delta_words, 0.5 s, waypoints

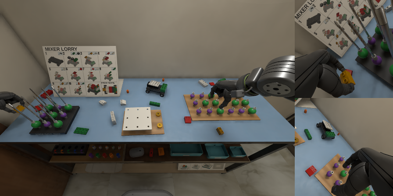R 271 322 300, 1 100 0, -17 1 98, 30, tips 13 10 105, 12 69 105, 5 36 63, -8 34 55, -18 33 50. L -613 416 339, 0 100 0, -25 0 -97, 17, tips 13 -18 104, 12 -57 105, 6 -38 53, -8 -34 48, -18 -34 44. Base. Head 0 46. Camera 521, 0 72 70, 100 0 0

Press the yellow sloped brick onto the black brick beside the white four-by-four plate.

R right 0 tipaway 0 open 1t500500500i500500500m500500500r500500499l500500500 L right 33 up 124 away 49 ccw 6 close 15t501484496i502514496m500500500r499499499l500499499 B500500500
